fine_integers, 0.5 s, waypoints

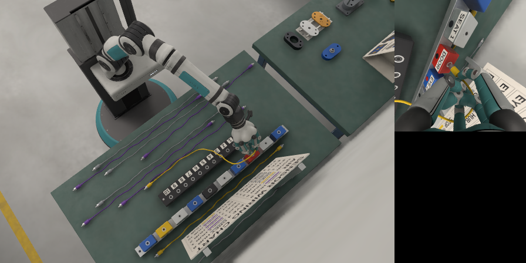R 807 209 116, 67 6 -74, 70 -40 60, 18, tips 0 20 114, 6 -3 143, -15 -15 88, -8 6 144, -23 -8 146. Base. Camera 944 -186 1311, -27 21 -94, 62 78 -1
80690,20915,11564,21907,14794,9025,1840,0,2025,11365,647,-291,14261,-1517,-1523,8803,-784,596,14434,-2310,-758,14648,0,0,0

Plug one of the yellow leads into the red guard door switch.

80581,20853,10672,21923,14785,9021,1784,0,2837,10021,-509,257,13424,-1265,-1682,9386,160,1,13734,-2278,-753,14635,7,-1,2
